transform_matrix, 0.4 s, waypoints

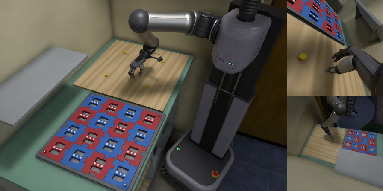R 203 -413 878, 6 -3 -100, 95 -31 6, 31, tips 12 17 107, 18 61 105, 3 60 106, -8 34 54. Base. Camera 926 250 1655, -55 -47 -69, -65 76 0
matrix: 0.311 0.949 0.059 0.203 0.950 -0.309 -0.029 -0.413 -0.009 0.065 -0.998 0.878; gripper: 0.031; thumb: 0.012 0.017 0.107; index: 0.018 0.061 0.105; middle: 0.003 0.060 0.106; ring: -0.008 0.034 0.054
base: 0.000 0.000 0.000

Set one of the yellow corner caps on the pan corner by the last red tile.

matrix: 0.641 0.767 0.015 0.043 0.767 -0.641 -0.020 -0.444 -0.006 0.024 -1.000 0.882; index: 0.017 0.061 0.105; middle: 0.003 0.059 0.106; ring: -0.008 0.034 0.053
